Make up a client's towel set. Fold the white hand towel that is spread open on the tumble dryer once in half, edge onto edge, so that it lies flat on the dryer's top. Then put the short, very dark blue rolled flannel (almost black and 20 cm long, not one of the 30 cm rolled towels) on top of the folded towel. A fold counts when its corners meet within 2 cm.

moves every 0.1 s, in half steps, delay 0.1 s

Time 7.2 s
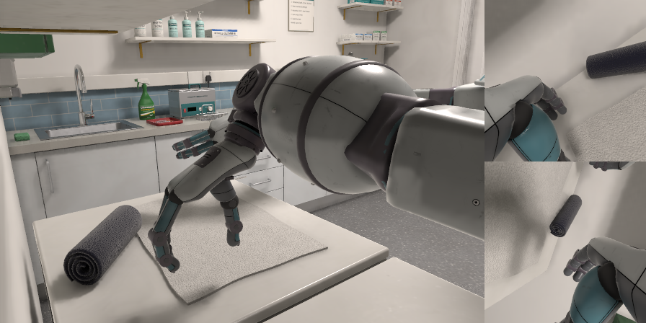C515 R463549482418541540460509409090t521502654i530613655m506613654e596532565 L482565378500600500585500552090t522497654i530387655m506387654e558520289

R429516467459528455500
R429514467459528455500e422482416
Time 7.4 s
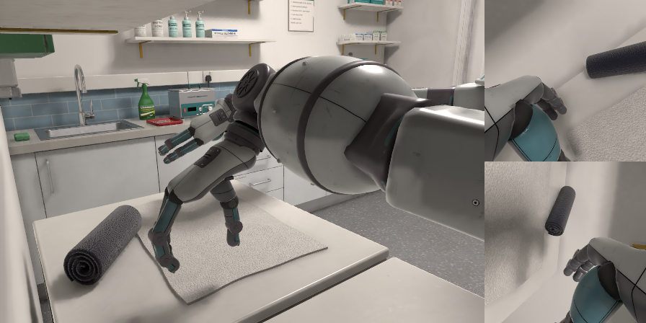C515 R456551479431560541451503413090t521502654i530613655m506613654e587530556 L482565378500600500585500552090t522497654i530387655m506387654e558520289

R429516467458530456500e427486411
R430516470459530459500e431492406
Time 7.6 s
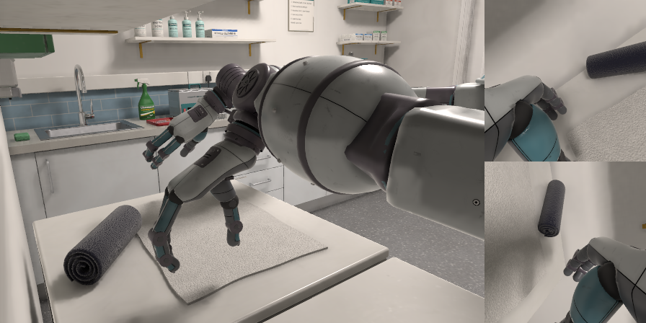C515 R449554475447577537442499419090t521502654i530613655m506613654e578528547 L482565378500600500585500552090t522497654i530387655m506387654e558520289

R436522472460530462500
R439524474461528464500
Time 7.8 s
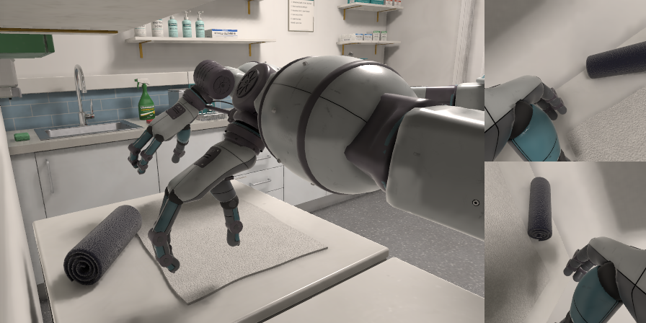C515 R443556471465589529433498426090t521502654i530613655m506613654e570527537 L482565378500600500585500552090t522497654i530387655m506387654e558520289

R446528479464526468500
R451526482471524473500
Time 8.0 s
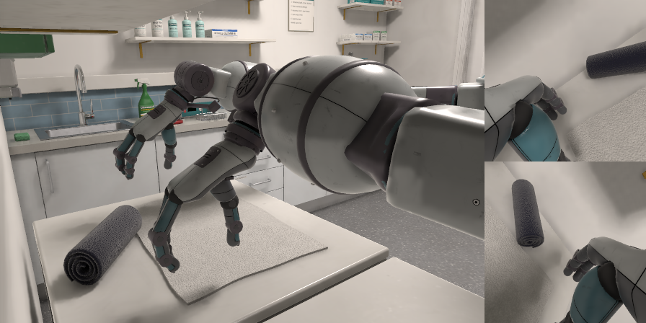C515 R439558468477595521427498432090t521502654i530613655m506613654e564528526 L482565378500600500585500552090t522497654i530387655m506387654e558520289

R462522487476522480500
R474518490482518487500
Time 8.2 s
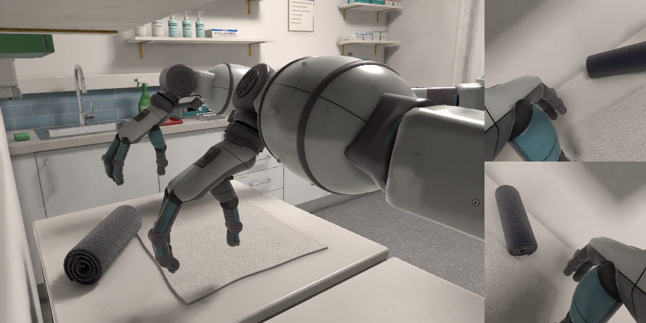C515 R434561466491599510420499439090t521502654i530613655m506613654e560528516 L481565378500600500585500552090t522497654i530387655m506387654e558520289

R486510498492510494500
hold
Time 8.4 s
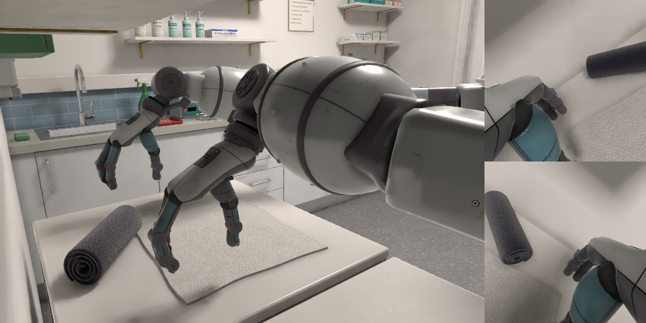C515 R430564463500600501415500447090t521502654i530613655m506613654e557528510 L481565378500600500585500552090t522497654i530387655m506387654e558520289

hold
hold
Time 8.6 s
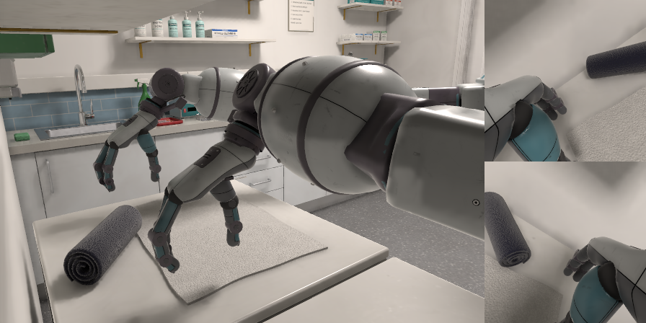C515 R429565463501600500415501448090t521502654i530613655m506613654e557528509 L481565378500600500585500552090t522497654i530387655m506387654e558520289

R501504498 L497504503
R505526494499498502500 L490524508500498500500
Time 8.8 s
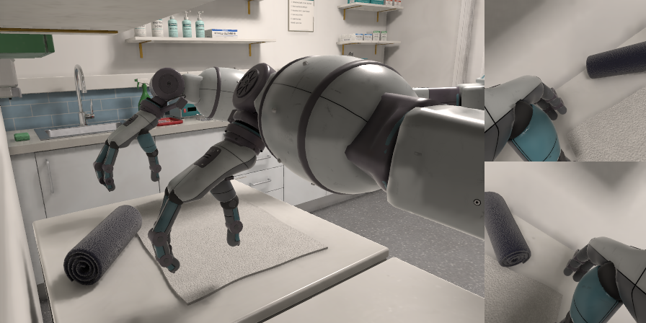C515 R429564463500600500415500448090t521502654i530613655m506613654e557528509 L482565378500600500585500552090t522497654i530387655m506387654e558520289

R509548486499496502500 L483546517500496500500
R508556488 L483554517500496500500
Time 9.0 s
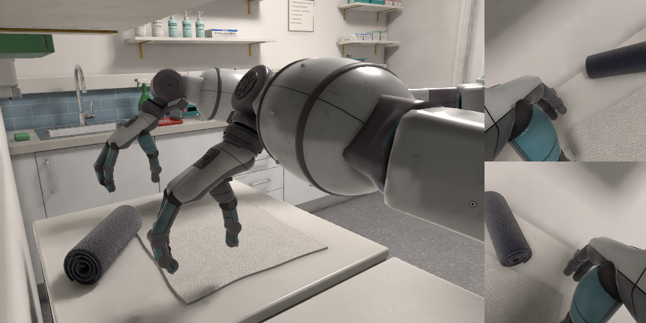C515 R430565463500600500415500448090t521502654i530613655m506613654e557530510 L481565378500600500585500552090t522497654i530387655m506387654e557521290

R504546491500498500500 L487544509
R503528495 L495530502
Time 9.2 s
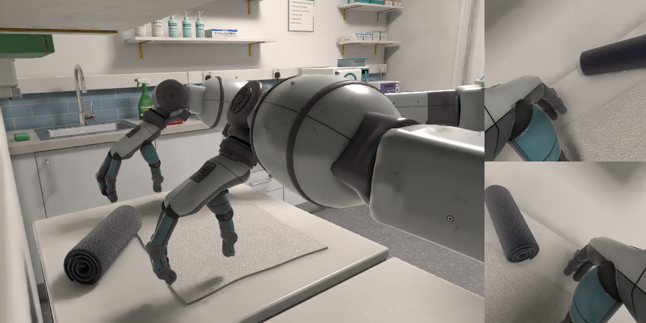C515 R431573461499600500416499446090t521502654i530613655m506613654e558534511 L479572380500600500584500554090t522497654i530387655m506387654e556524292

R500516496 L498518499
R499510497 L498512499
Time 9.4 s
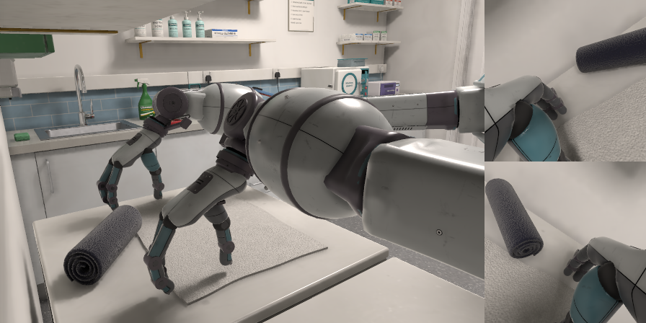C515 R431576460499600500416500446090t521502654i530613655m506613654e558536512 L478576381500600500584500554090t522497654i530387655m506387654e555525293

R496508498 L496508498
R496506498 L496506498
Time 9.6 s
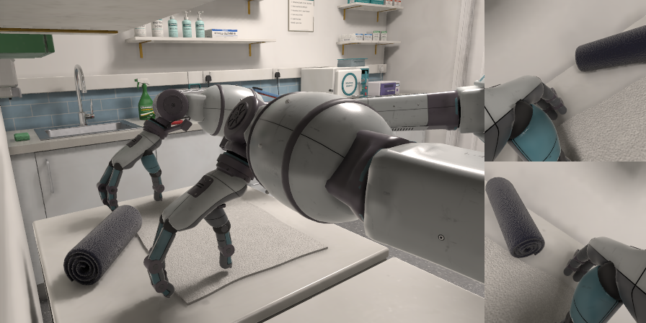C515 R431577460499600500416499446090t521502654i530613655m506613654e558536511 L478577381500600500584500554090t522497654i530387655m506387654e555526293

R496504498
L500502500
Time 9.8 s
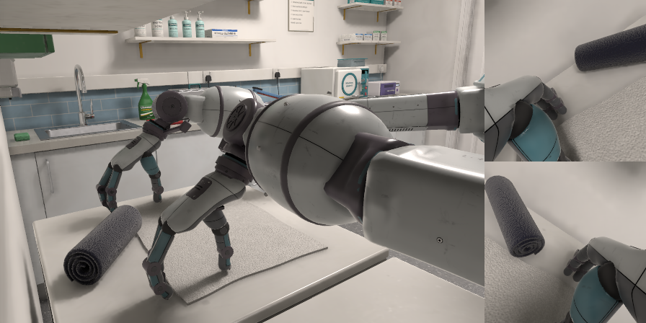C515 R430578460499600500416499446090t521502654i530613655m506613654e558537511 L477578380500600500584500554090t522497654i530387655m506387654e555526293

R500500500 L500500500
hold
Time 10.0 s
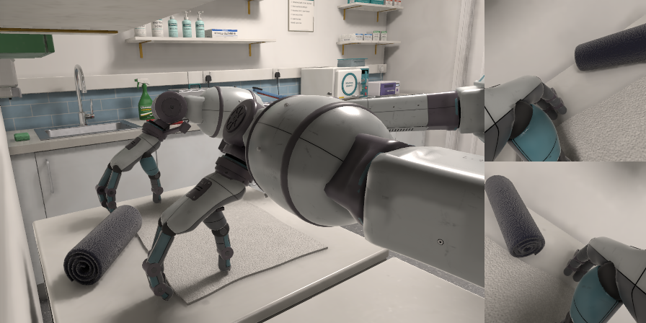C515 R430578460499600500416499446090t521502654i530613655m506613654e558537510 L477578380500600500584500554090t522497654i530387655m506387654e555526293

hold
R500502500 L500500500
L498502499
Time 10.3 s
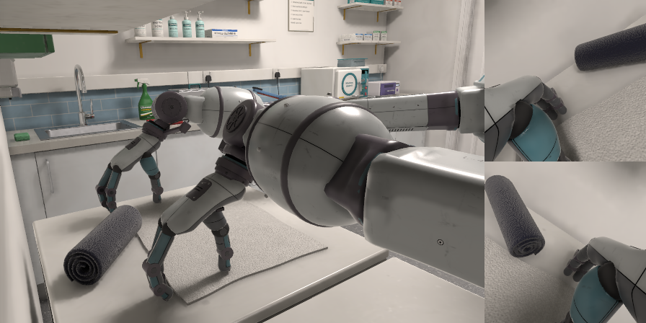C515 R430578460499600500416499446090t521502654i530613655m506613654e558537510 L477578380500600500584500554090t522497654i530387655m506387654e555526293

R498504499 L496506498
R496506498
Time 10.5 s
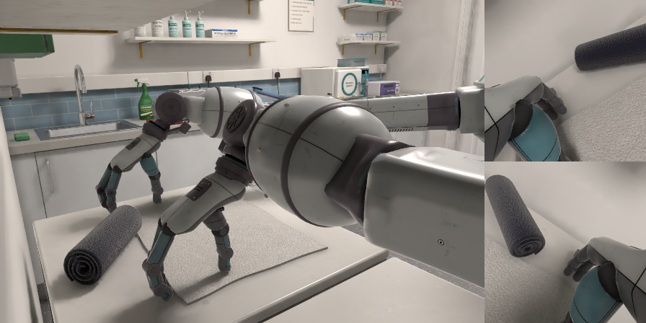C515 R430578460499600500416499446090t521502654i530613655m506613654e558537510 L477578380500600500584500554090t522497654i530387655m506387654e555527293

L499504497
hold
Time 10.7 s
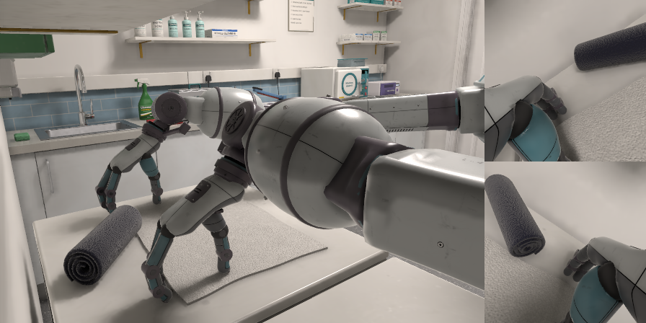C515 R430579460499600500416499446090t521502654i530613655m506613654e557537510 L477579380500600500584500554090t522497653i530387655m506387654e555527293

hold
hold
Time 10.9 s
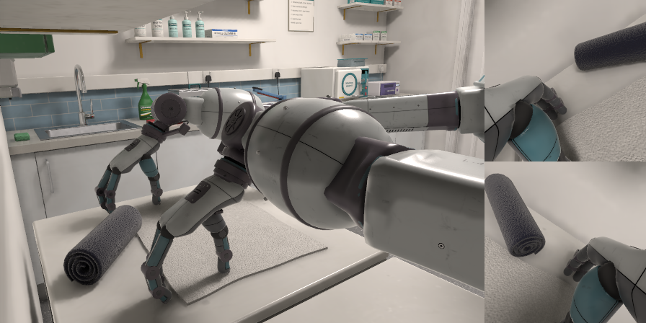C515 R430579460499600500416499446090t521502654i530613655m506613654e557537509 L477579380500600500584500554091t522498653i530387655m506387654e555527293

Lt499499500
R498502499 L498502499
R498504499 L498504499
R497504497
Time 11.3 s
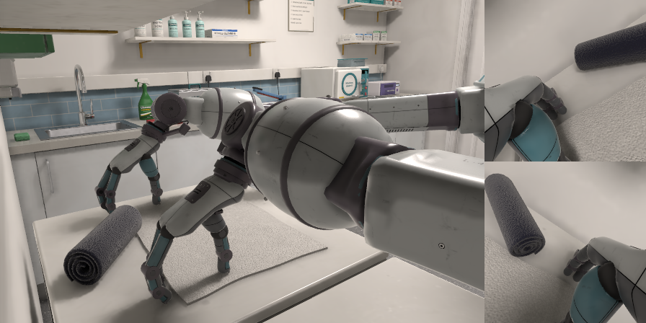C515 R430579460499600500416499446090t521502654i530613655m506613654e557537509 L477579380500600500584500554091t522498653i530387655m506387654e555527293

R497506497 L498504499
hold
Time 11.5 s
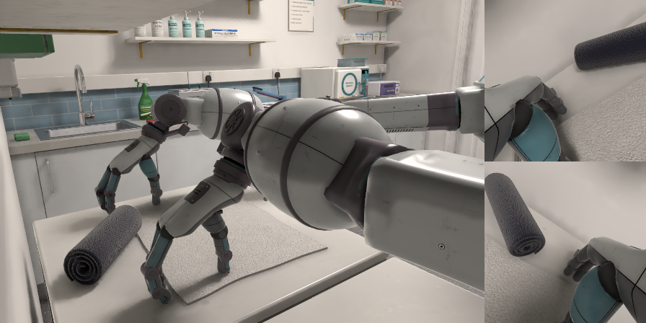C515 R430580459499600500416499446090t521502654i530613655m506613654e557537509 L477579380500600500584499554091t521498653i530387655m506387654e555527293

Lt500498500
hold
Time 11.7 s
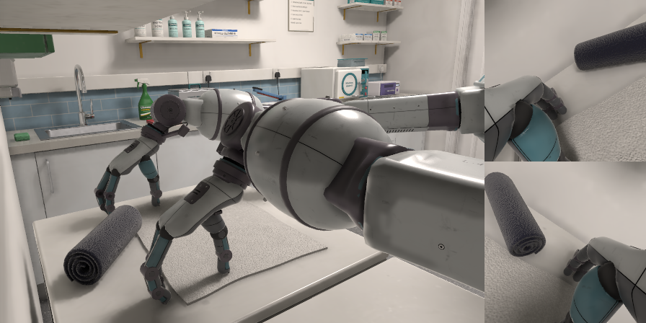C515 R429580459499600500416499446090t521502654i530613655m506613654e557537509 L476579380501600501584499554092t521499653i530387655m506387654e555527293

Lt500497500
hold
R498502499
R496504498 L498504499t500497500
R496506498 L498506499
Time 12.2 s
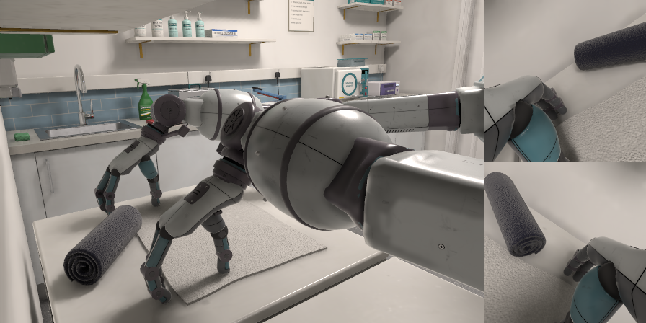C515 R429580459499600500416499446090t521502654i530613655m506613654e557537508 L476579380501600501584499554091t521498653i530387655m506387654e555527293

R496506498 Lt500497500
hold
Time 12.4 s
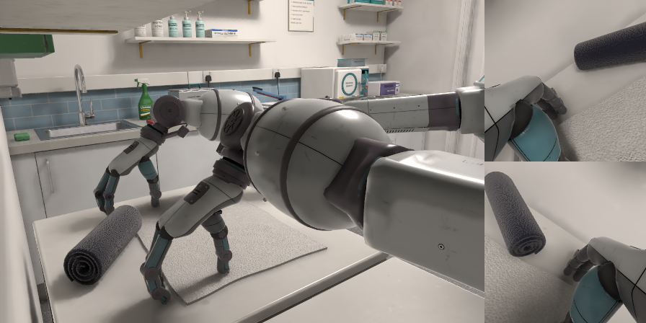C515 R429581459499600500416499446090t521502654i530613655m506613654e557538508 L476579380501600501584499554091t521498653i530387655m506387654e555527293

hold
Rt500501500
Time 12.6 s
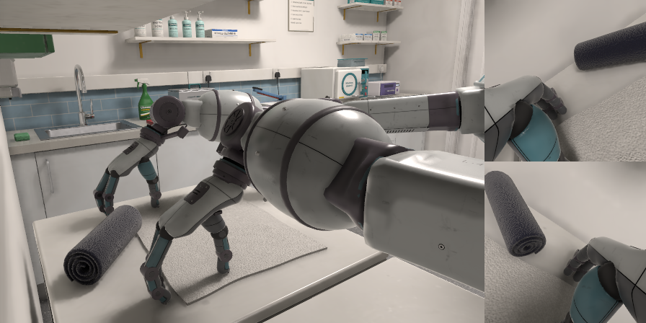C515 R429581459499600500416499446091t521502653i530613655m506613654e557538507 L476579380501600501584499554091t521498653i530387655m506387654e555527293

Lt500496501
hold
R498504499
L499506497
R496504498
R496506498
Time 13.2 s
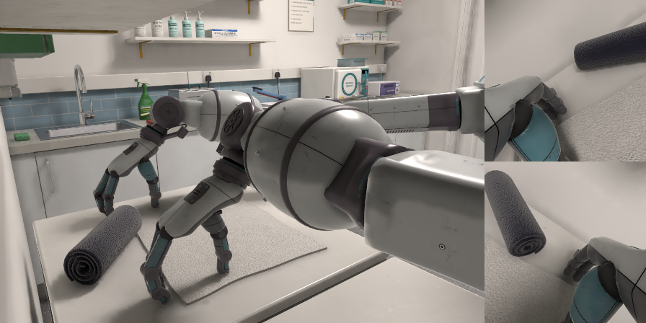C515 R429581459499600500416500446091t521502653i530613655m506613654e557538507 L476579380501600501584499554090t521497653i530387655m506387654e555527293

L496508498
Rt500502500
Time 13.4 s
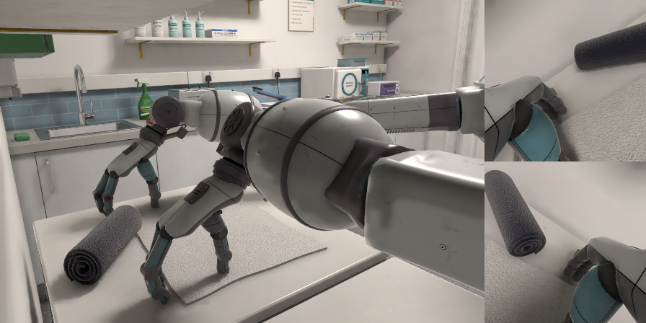C515 R429581459500600500416500446091t521502653i530613655m506613654e557538507 L476579380501600501584499554090t521497653i530387655m506387654e555527293

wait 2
Rt500503500
Lt501496500
R496506498t501503500
R496508498
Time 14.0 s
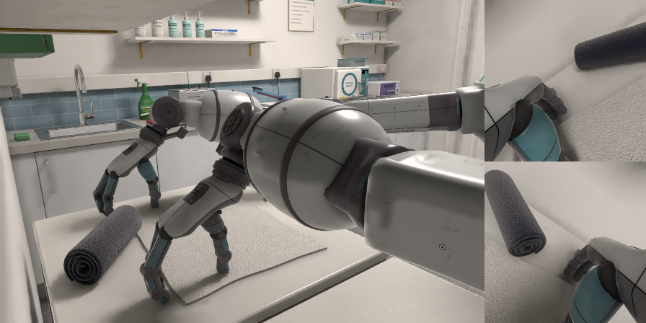C515 R429581459500600500416500446090t521503653i530613655m506613654e557538506 L476579380501600501584499554090t521497653i530387655m506387654e555527293

hold
hold
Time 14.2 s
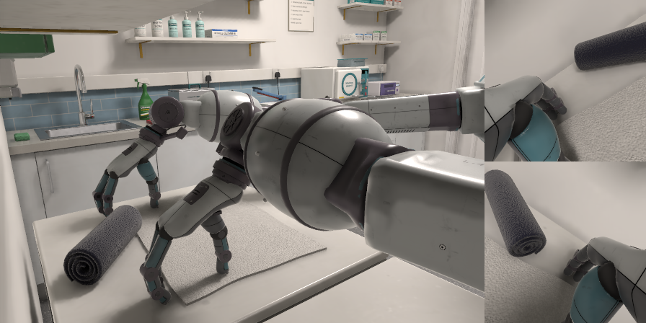C515 R429581458500600500416500446090t521502653i530613655m506613654e556538506 L476579380501600501584499554090t521497653i530387655m506387654e555527293

R497506501t501506500i500497500m500496500 Lt500495500i500503500m500504500
Rt500509501i500494500m500493500 Lt500492500i500506500m500507500
Rt500512501i500491500m500490500 Lt500489500i500509500m500510500
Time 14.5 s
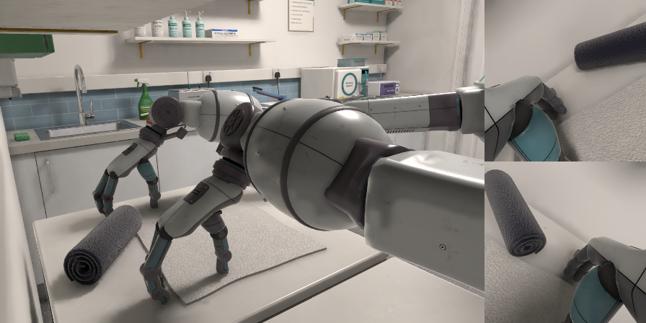C515 R429581458500600500416500446089t521503653i530613655m506613654e556538506 L476579380501600501584499554089t521497653i530387655m506387654e555527293

Rt500513500i500490500m500489500 Lt500487500i500511500m500511500
Rt500511500i500489500m500489500 Lt500487500i500511500m500512500
